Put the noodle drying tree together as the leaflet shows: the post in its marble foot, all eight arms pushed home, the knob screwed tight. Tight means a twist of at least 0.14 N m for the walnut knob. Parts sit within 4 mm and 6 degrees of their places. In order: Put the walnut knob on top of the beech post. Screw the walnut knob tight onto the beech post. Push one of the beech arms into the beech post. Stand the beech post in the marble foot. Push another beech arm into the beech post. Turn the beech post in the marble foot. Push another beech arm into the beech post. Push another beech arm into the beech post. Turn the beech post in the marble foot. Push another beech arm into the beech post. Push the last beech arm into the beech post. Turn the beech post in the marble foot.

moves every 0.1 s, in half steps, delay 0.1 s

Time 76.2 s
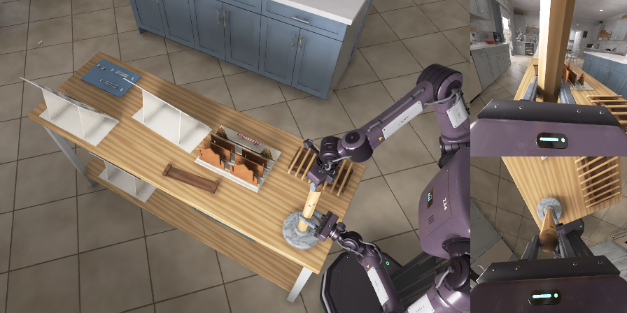C557 R564771397499600500575501566035e638682429 L560833400419500559559500581038e625810289

R502500500500500500493
hold
hold
hold
R502500500500524500500
R502500500500550500500
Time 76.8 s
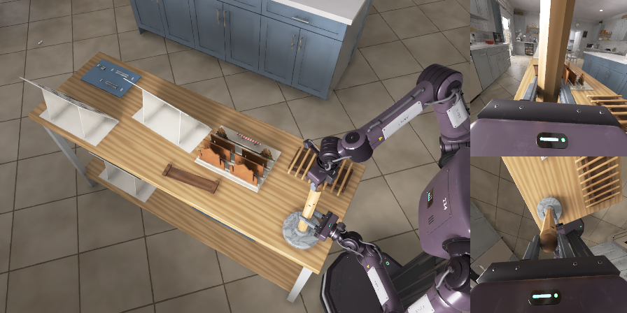C557 R564771397499600500580501560034e637682429 L560833400419500559559500581038e625810289

R504500501500572500500
R504500501498590500500
R504500501498596500500
R504500501498598500500
R504500501498598500500
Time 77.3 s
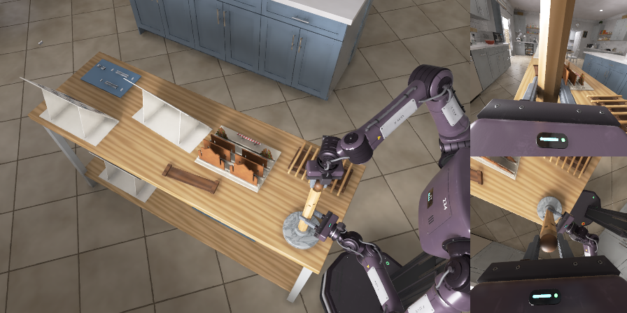C557 R564772397499600500598501481034e633686434 L560833400419500559559500581038e625810289

R504498501498598500500
R504500499498598500500
R504500499498598500500
R504500499498596500500e487514506
R503500496498598500500e492508500
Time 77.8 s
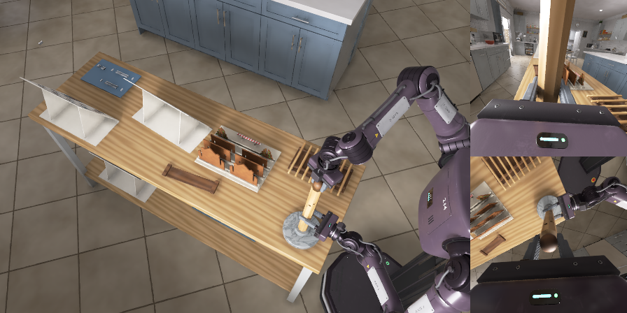C557 R565772397499600500542501409034e629691439 L560833400419500559559500581038e625809289

R503500496498598500500e496504499
R500500498498598500500e496504501
R500500498498598500500e496504501
R500500498498598502500e500502500
R500500498498598502500e497506504
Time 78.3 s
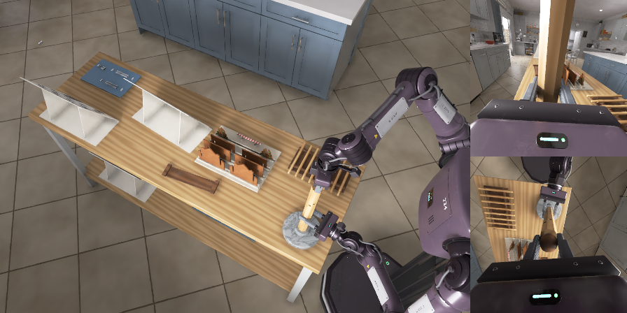C557 R565772396499600501451500413034e629691438 L560833400419500559559500581038e625809289

R500500498498598502500e498504502
R498502500498598502500e498504502
R498502500498598502500e498502502
R498502500498598502500e498502500
R498502500498598502500e498502500
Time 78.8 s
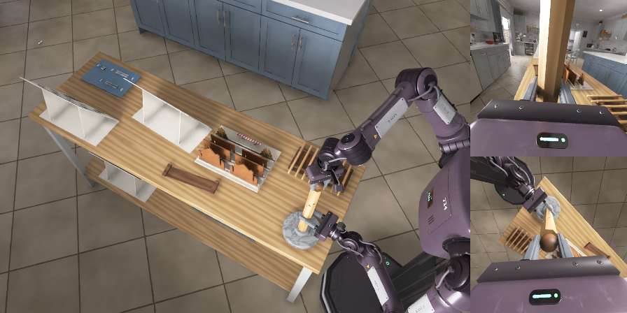C557 R564772396499600500401499489034e628691438 L560833400419500559559500581038e625809289

R498502500500598502500e498502498
R500502500500598500500e498502498
R500502502500598500500e496504499
R502502502498598502500e498502500
R502502502498598502500e498502502
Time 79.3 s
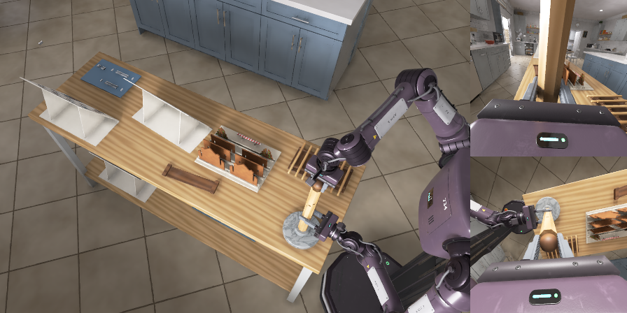C557 R564772396498600500433499574034e628692438 L560833400419500559559500581038e625810289

R502502502498596500500e496504499
R502502502498590500500
R502502500498580500500e493508503
R502502500498562500500e498500498
R502502500498544500500
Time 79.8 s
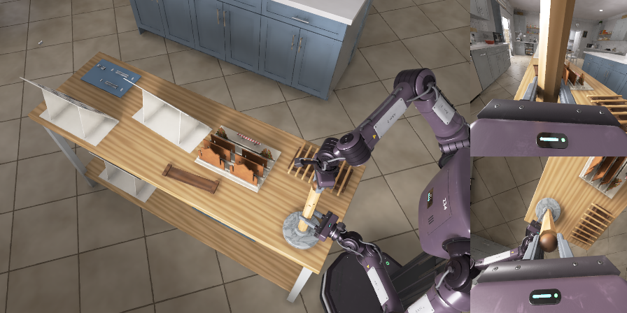C557 R564772397499600501506499600034e628692438 L560833400419500559559500581038e625810289

R502502500498522500500
hold
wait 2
R502502498498500500516
hold
hold
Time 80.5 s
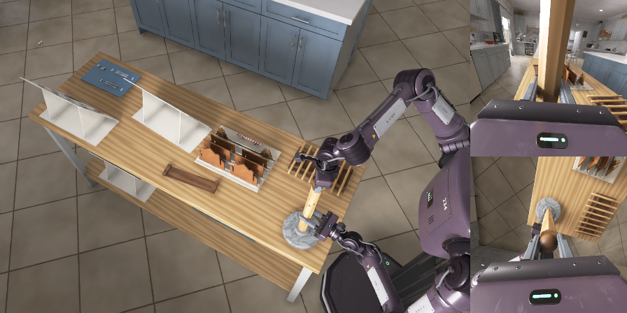C557 R564772397499600501516499599034e627693438 L560833400419500559559500581038e625810289

hold
hold
hold
R502498500
hold
hold
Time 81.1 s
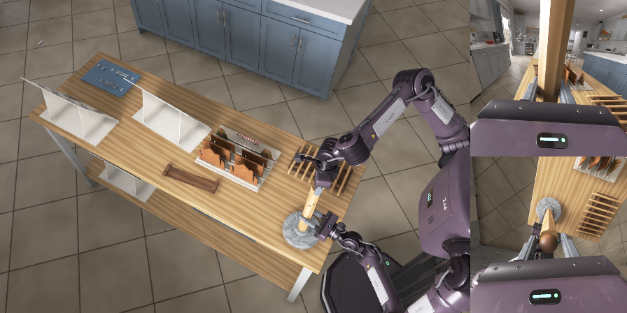C557 R564772396499600500516500599050e627693439 L560833400419500559559500581038e625810289

R502498500500476500500
R502500500502450500500
R502500498502428502500e513482486
R503498496500410502500
R502498498500402500500
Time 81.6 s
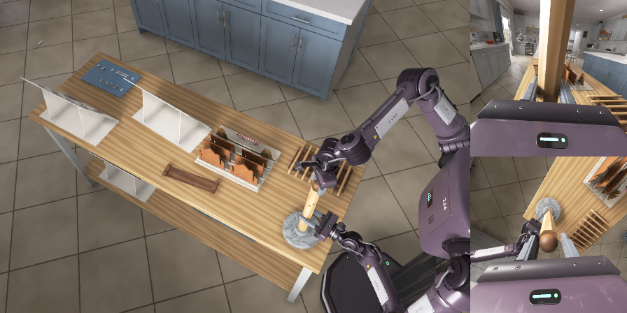C557 R564772396498600500464499593050e630689437 L560833400419500559559500581038e625810289

R500498500500400500500e514482478
R502498500502400500500
R504500501502400500500
R504500501500402500500
R502500500500402500500
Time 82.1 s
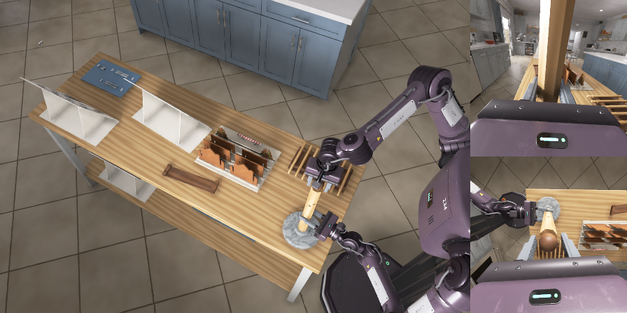C557 R564772396499600500403499523050e634685432 L560833400419500559559500581038e625810289

R502498500500402500500e504494491
R502498500500400500500e498500498
R502500500500400500500e498500498
R504500501502402500500e498500498
R504498501502402502500e498502500
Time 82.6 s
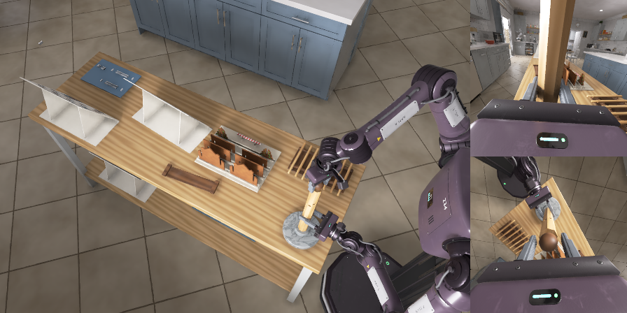C557 R564772396500600500425500434050e635683431 L560833400419500559559500581038e625809289

R502500500500400500500e496504501
R502500502500400500500e496502497
R502502502500402500500e499500496
R502500502500402500500e498502498
R502498502500400500500e496504499
